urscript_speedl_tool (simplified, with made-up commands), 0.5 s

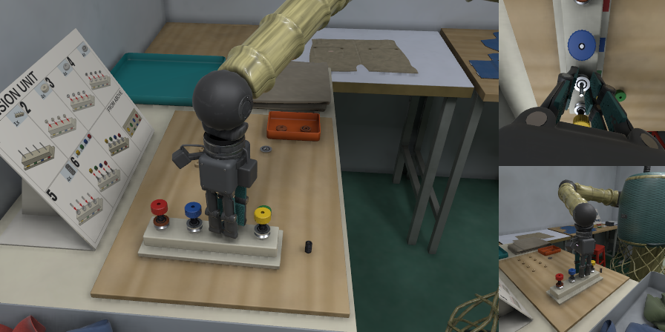R -38 548 608, 0 100 0, 40 0 92, 23. Base. Camera 1426, 0 58 81, 100 0 0

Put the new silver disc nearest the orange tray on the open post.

speedl(in_tool([0.000, 0.000, 0.000, 0.00, 0.01, 0.00]), a=5)
rq_move(167)
set_base([0.000, 0.000, 0.000])
